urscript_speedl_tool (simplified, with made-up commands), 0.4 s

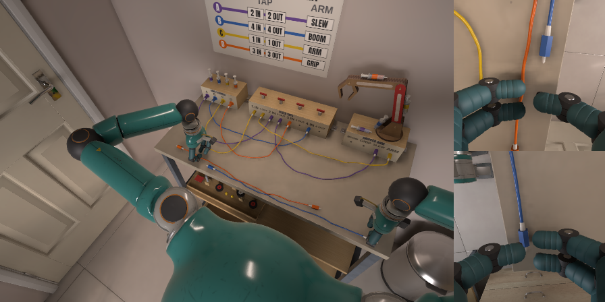R 327 781 264, 0 100 1, 57 0 83, 6, tips 0 -12 130, 12 11 131, -12 11 130. L -193 783 586, 0 100 0, -48 0 -88, 6, tips 0 12 129, 12 -12 131, -12 -11 130. Base. Camera 826, -10 79 60, 99 12 0

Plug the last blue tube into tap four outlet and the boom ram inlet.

right: speedl(in_tool([0.000, 0.000, 0.000, 0.00, 0.00, 0.00]), a=5)
right: rq_move(243)
right: set_thumb([0.000, 0.000, 0.000])
right: set_index([0.000, 0.000, 0.000])
right: set_middle([0.000, 0.000, 0.000])
left: speedl(in_tool([0.000, 0.000, 0.000, 0.00, 0.00, 0.00]), a=5)
left: rq_move(243)
left: set_thumb([0.000, 0.000, 0.000])
left: set_index([0.000, 0.000, 0.000])
left: set_middle([0.000, 0.000, 0.000])
set_base([-0.017, -0.067, 0.000])
